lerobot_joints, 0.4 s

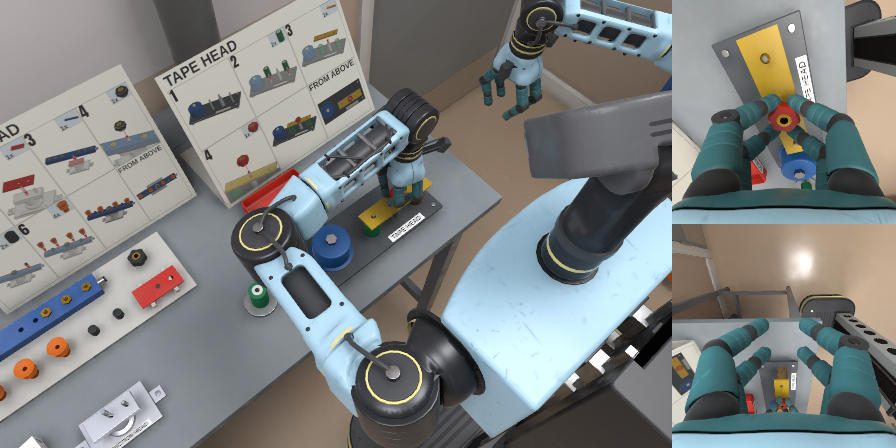R joints 85 89 -75 126 -85 97 37, 363 -353 1031, 0 0 -100, -100 1 0, 30, tips 19 -23 131, 19 23 131, -19 23 131, -19 -23 131. L joints 77 3 -83 93 77 -97 71, 373 -83 956, 0 0 -100, -95 31 1, 7, tips 19 11 130, 19 -12 131, -19 -11 130, -19 10 130. Torso joints 717. Base. Camera 14 370 1816, 39 -32 -87, -64 -77 0
{"right_j1.pos": 84.6, "right_j2.pos": 89.1, "right_j3.pos": -75.3, "right_j4.pos": 125.5, "right_j5.pos": -84.5, "right_j6.pos": 97.5, "right_j7.pos": 37.3, "right_grip.pos": 27, "right_thumb_x.pos": 18.6, "right_thumb_y.pos": -23.0, "right_thumb_z.pos": 131.3, "right_index_x.pos": 18.6, "right_index_y.pos": 23.4, "right_index_z.pos": 131.4, "right_middle_x.pos": -18.6, "right_middle_y.pos": 23.4, "right_middle_z.pos": 131.4, "right_ring_x.pos": -18.6, "right_ring_y.pos": -23.4, "right_ring_z.pos": 131.4, "left_j1.pos": 77.0, "left_j2.pos": 2.5, "left_j3.pos": -83.0, "left_j4.pos": 93.1, "left_j5.pos": 77.4, "left_j6.pos": -97.1, "left_j7.pos": 71.0, "left_grip.pos": 6, "left_thumb_x.pos": 18.7, "left_thumb_y.pos": 11.2, "left_thumb_z.pos": 130.3, "left_index_x.pos": 18.6, "left_index_y.pos": -11.6, "left_index_z.pos": 130.7, "left_middle_x.pos": -18.6, "left_middle_y.pos": -10.9, "left_middle_z.pos": 130.5, "left_ring_x.pos": -18.6, "left_ring_y.pos": 10.5, "left_ring_z.pos": 130.4, "t1.pos": 717.3, "forward.pos": 0.0, "left.pos": 0.0, "turn_left.pos": 0.0}

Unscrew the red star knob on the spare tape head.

{"right_j1.pos": 84.6, "right_j2.pos": 89.1, "right_j3.pos": -75.3, "right_j4.pos": 125.5, "right_j5.pos": -84.5, "right_j6.pos": 97.5, "right_j7.pos": 37.2, "right_grip.pos": 27, "right_thumb_x.pos": 18.6, "right_thumb_y.pos": -23.2, "right_thumb_z.pos": 131.3, "right_index_x.pos": 18.6, "right_index_y.pos": 23.3, "right_index_z.pos": 131.4, "right_middle_x.pos": -18.6, "right_middle_y.pos": 23.3, "right_middle_z.pos": 131.4, "right_ring_x.pos": -18.6, "right_ring_y.pos": -23.3, "right_ring_z.pos": 131.5, "left_j1.pos": 72.1, "left_j2.pos": 1.8, "left_j3.pos": -78.4, "left_j4.pos": 93.1, "left_j5.pos": 72.7, "left_j6.pos": -101.3, "left_j7.pos": 136.5, "left_grip.pos": 0, "left_thumb_x.pos": 18.5, "left_thumb_y.pos": 8.3, "left_thumb_z.pos": 129.2, "left_index_x.pos": 18.6, "left_index_y.pos": -7.2, "left_index_z.pos": 129.4, "left_middle_x.pos": -18.6, "left_middle_y.pos": -7.0, "left_middle_z.pos": 128.8, "left_ring_x.pos": -18.6, "left_ring_y.pos": 6.9, "left_ring_z.pos": 129.2, "t1.pos": 717.3, "forward.pos": -0.1, "left.pos": 0.0, "turn_left.pos": 0.0}
